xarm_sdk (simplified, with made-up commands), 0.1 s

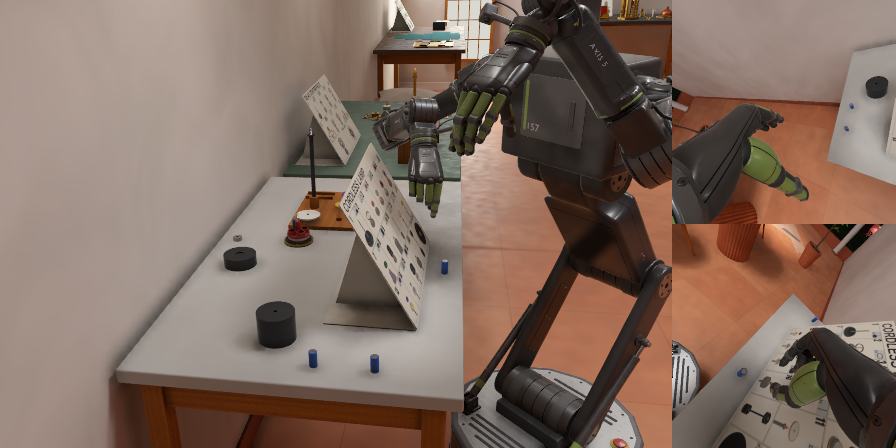R 335 -122 159, -1 0 -100, 59 81 0, 16, tips 15 25 125, 15 69 126, 6 43 74, -10 40 66, -21 39 59. L 549 216 436, 0 0 -100, -100 0 0, 96, tips 15 12 123, 21 -106 124, 4 -106 125, -13 -107 122, -28 -104 102. Base. Camera 1270 868 708, -52 -76 -40, -82 57 -3
right.set_servo_cartesian([334.5, -122.2, 159.2, -179.8, -0.4, 143.7])
right.set_gripper_position(146)
right.move_thumb(14.7, 24.5, 124.5)
right.move_index(15.3, 68.6, 125.5)
right.move_middle(6.1, 43.4, 74.1)
right.move_ring(-9.6, 39.8, 65.7)
right.move_little(-21.1, 39.0, 59.2)
left.set_servo_cartesian([549.4, 215.6, 435.7, 179.9, 0.0, -90.0])
left.set_gripper_position(850)
left.move_thumb(15.0, 12.0, 123.1)
left.move_index(21.1, -105.6, 124.2)
left.move_middle(4.0, -106.2, 125.3)
left.move_ring(-12.6, -106.9, 121.5)
left.move_little(-28.1, -104.4, 102.2)
base.move(0.0, 0.0, 0.0)

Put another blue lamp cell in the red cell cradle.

right.set_servo_cartesian([326.9, -105.6, 108.4, -179.7, 0.1, 147.0])
right.set_gripper_position(144)
right.move_thumb(14.8, 24.5, 124.5)
right.move_index(15.2, 68.8, 125.5)
right.move_middle(6.0, 43.4, 73.8)
right.move_ring(-9.6, 39.8, 65.6)
right.move_little(-20.9, 38.9, 59.2)
left.set_servo_cartesian([549.3, 215.4, 435.7, 179.9, 0.0, -90.0])
base.move(0.0, -0.1, 0.0)
